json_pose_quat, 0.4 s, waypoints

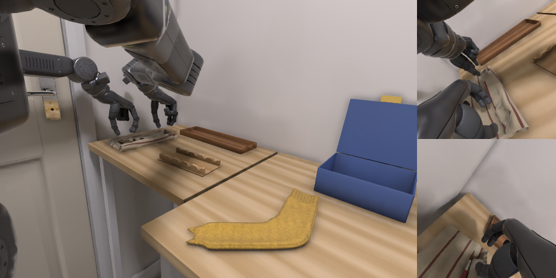R 648 -318 57, -7 -6 -100, 58 -82 0, 38, tips 15 20 124, 24 73 125, 6 74 125, -10 41 65, -21 39 60. L 562 -183 57, -7 -5 -100, -57 82 0, 38, tips 15 -20 124, 24 -73 125, 6 -74 125, -10 -40 66, -21 -39 60. Base. Camera -242 -285 273, 93 -22 -30, -22 -97 3
{"right": {"position": [0.648, -0.318, 0.057], "rotation": [0.016, 0.952, 0.302, -0.043], "gripper": 0.038, "thumb": [0.015, 0.020, 0.124], "index": [0.024, 0.073, 0.125], "middle": [0.006, 0.074, 0.125], "ring": [-0.010, 0.041, 0.065], "little": [-0.021, 0.039, 0.060]}, "left": {"position": [0.562, -0.183, 0.057], "rotation": [0.042, 0.299, -0.953, 0.013], "gripper": 0.038, "thumb": [0.015, -0.020, 0.124], "index": [0.024, -0.073, 0.125], "middle": [0.006, -0.074, 0.125], "ring": [-0.010, -0.040, 0.066], "little": [-0.021, -0.039, 0.060]}, "base": [0.000, 0.000, 0.000]}

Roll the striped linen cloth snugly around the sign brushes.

{"right": {"position": [0.693, -0.283, 0.052], "rotation": [-0.020, 0.922, 0.377, 0.087], "middle": [0.007, 0.074, 0.125], "ring": [-0.010, 0.040, 0.066], "little": [-0.021, 0.039, 0.059]}, "left": {"position": [0.597, -0.147, 0.051], "rotation": [-0.085, 0.306, -0.948, -0.020], "thumb": [0.015, -0.020, 0.125], "index": [0.023, -0.073, 0.125]}}
